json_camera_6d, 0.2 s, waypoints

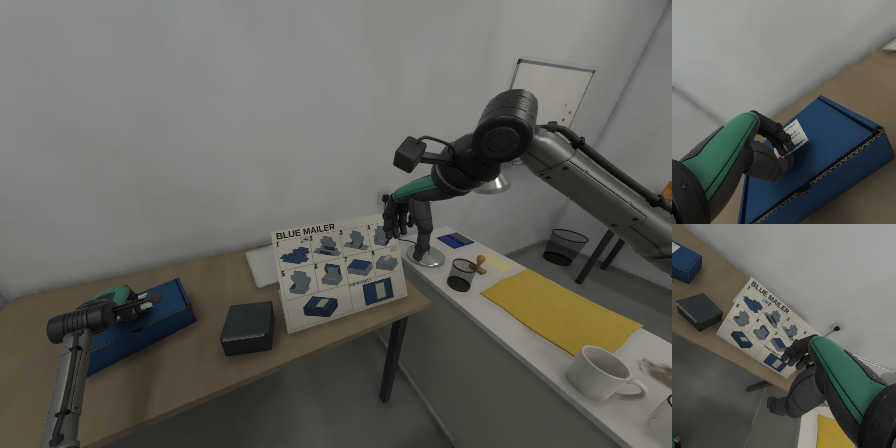R 121 33 400, -1 90 44, -36 -41 84, 60, tips 15 10 124, 21 84 125, 4 84 126, -13 85 121, -27 86 109. L -548 239 603, -22 69 69, 53 68 -51, 3, tips 15 -37 123, 25 -55 124, 7 -55 124, -10 -43 57, -22 -42 51. Base. Camera 1338, 1 -89 -46
{"right": {"position": [0.121, 0.033, 0.400], "rotation": [-0.933, 0.155, -0.326, -0.361, -0.414, 0.836], "gripper": 0.060, "thumb": [0.015, 0.010, 0.124], "index": [0.021, 0.084, 0.125], "middle": [0.004, 0.084, 0.126], "ring": [-0.013, 0.085, 0.121], "little": [-0.027, 0.086, 0.109]}, "left": {"position": [-0.548, 0.239, 0.603], "rotation": [0.818, -0.257, 0.515, 0.532, 0.677, -0.508], "gripper": 0.003, "thumb": [0.015, -0.037, 0.123], "index": [0.025, -0.055, 0.124], "middle": [0.007, -0.055, 0.124], "ring": [-0.010, -0.043, 0.057], "little": [-0.022, -0.042, 0.051]}, "base": [0.000, 0.000, 0.000]}

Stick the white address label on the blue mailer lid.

{"right": {"position": [0.120, 0.032, 0.399], "rotation": [-0.933, 0.155, -0.326, -0.361, -0.414, 0.836], "gripper": 0.060, "thumb": [0.015, 0.010, 0.124], "index": [0.021, 0.084, 0.125], "middle": [0.004, 0.084, 0.126], "ring": [-0.013, 0.085, 0.121], "little": [-0.027, 0.086, 0.109]}, "left": {"position": [-0.557, 0.243, 0.614], "rotation": [0.817, -0.255, 0.518, 0.577, 0.317, -0.753], "gripper": 0.036, "thumb": [0.014, -0.015, 0.124], "index": [0.024, -0.071, 0.125], "middle": [0.007, -0.071, 0.125], "ring": [-0.010, -0.040, 0.066], "little": [-0.021, -0.039, 0.059]}, "base": [0.000, 0.000, 0.000]}
